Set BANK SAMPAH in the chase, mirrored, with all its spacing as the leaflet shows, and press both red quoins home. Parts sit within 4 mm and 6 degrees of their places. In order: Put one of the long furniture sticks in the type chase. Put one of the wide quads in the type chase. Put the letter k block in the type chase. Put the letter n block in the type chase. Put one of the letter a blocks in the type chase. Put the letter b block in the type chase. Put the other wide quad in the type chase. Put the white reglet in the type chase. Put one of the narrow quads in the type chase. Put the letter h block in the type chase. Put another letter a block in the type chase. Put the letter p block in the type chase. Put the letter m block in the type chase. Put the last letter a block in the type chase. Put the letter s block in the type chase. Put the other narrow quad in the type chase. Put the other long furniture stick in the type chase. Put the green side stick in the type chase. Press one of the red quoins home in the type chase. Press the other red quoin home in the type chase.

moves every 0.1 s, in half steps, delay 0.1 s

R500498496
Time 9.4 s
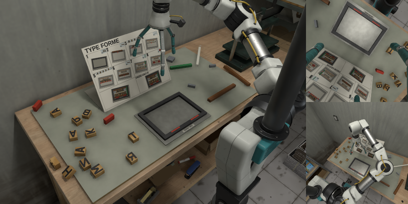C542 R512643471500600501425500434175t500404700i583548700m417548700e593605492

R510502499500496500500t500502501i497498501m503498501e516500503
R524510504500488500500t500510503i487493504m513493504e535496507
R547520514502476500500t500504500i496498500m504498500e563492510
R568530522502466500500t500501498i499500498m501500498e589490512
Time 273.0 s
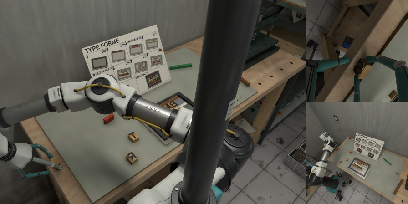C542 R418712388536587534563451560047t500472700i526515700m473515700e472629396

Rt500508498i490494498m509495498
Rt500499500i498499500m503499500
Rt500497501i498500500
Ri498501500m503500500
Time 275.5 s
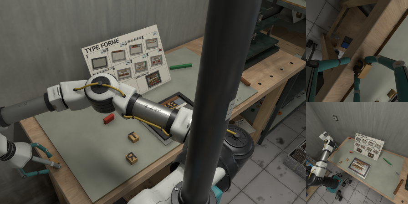C542 R418710388536587535562450560042t500473700i524513700m476513700e472628396

R500470498
R504454500498500504500
R508444503493500507500i489498498m511498498
R515448511487500513500i489498497
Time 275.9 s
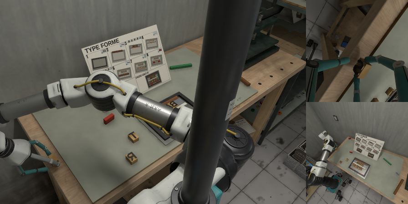C542 R418706388535587534562451561042t500473700i524513700m476513700e473625397

R521460516482500518500m511498497
R524474520478500522500
R526480523475500526500i489498497m512498497
R526484523473500526500i488498497
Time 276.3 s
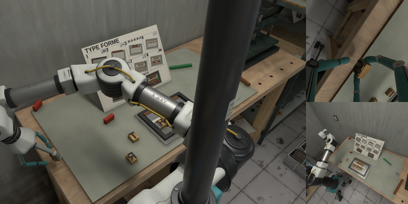C542 R420700390527593526566462565042t500473700i524513700m476513700e480620408

R526488523473502526500
R526488523473502526500
R524490522475500526500m513498497
R524490520475500526500i487499497
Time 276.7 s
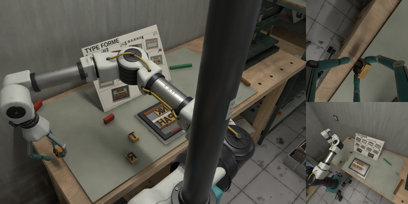C542 R424698393512599512571483568042t500473700i524513699m476513699e494620423

R524492520476500524500
R524492518476500524500
R524494520475500526500m514498497
R524496518473500526500i486498497e595534553
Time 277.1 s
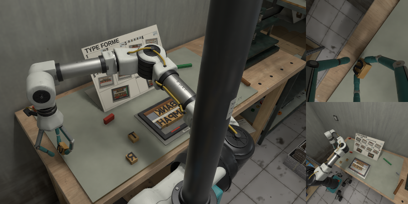C542 R427697396498600498572503570042t500473700i524513699m476513699e508623434

R524498520473500526500
R522498520475500526500
R522500518475500526500
R522500518475500526500m515498497
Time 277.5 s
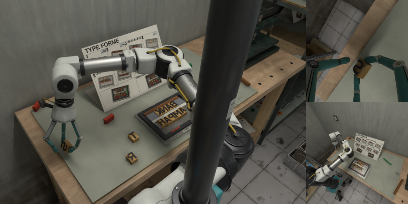C542 R430697399483597484570524568042t500473700i524513699m476513700e524629443

R522502518475500526500i485498497
R522504518473500526500
R522504518473500526500
R522504518473500526500
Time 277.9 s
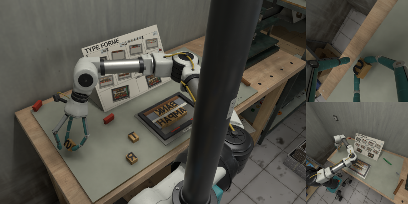C542 R433697402469590470565543563042t500473700i524513699m476513700e539637447

R522506518475500526500m516498497
R522506518475500526500i484498497
R523506516475500526500
R521508516475500526500m516498496
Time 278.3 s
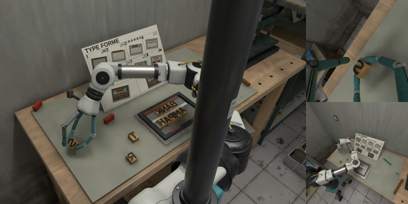C542 R436698404456579458557561555042t500473700i524513700m476513700e554647448

R521512516475500526500
R519520516478500522500
R515528513482500518500i483498496m517498496
R511530509487500513500
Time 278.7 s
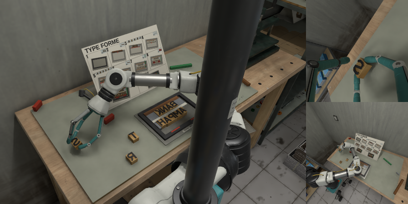C542 R439699407446566448547575546042t500473700i524513700m476514700e565657446

R506526503491500509500
R504518498
R500512498m517497495
R500508498i482497496
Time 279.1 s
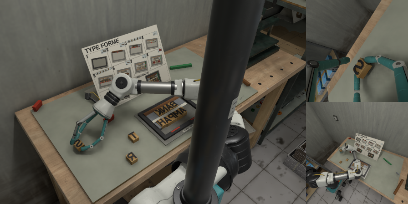C542 R440703408442559444542581541042t500473700i524514700m476514700e570663444

R500508498
R500508496
R500506496
R500504496i481497495m518497495
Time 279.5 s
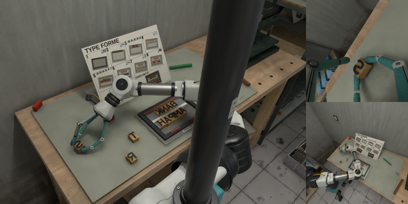C542 R440705408442558444542581541041t500473700i524513700m476513699e570664444

R500502496
hold
hold
hold
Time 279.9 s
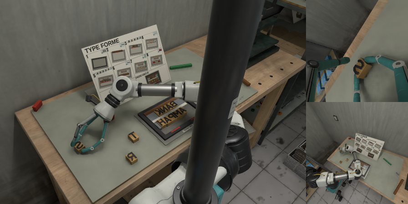C542 R440706408442558444542581541041t500473700i524513700m477513699e570664444

hold
Ri480497495
hold
Ri480497494
R498498496m519497496
Ri480497494
hold
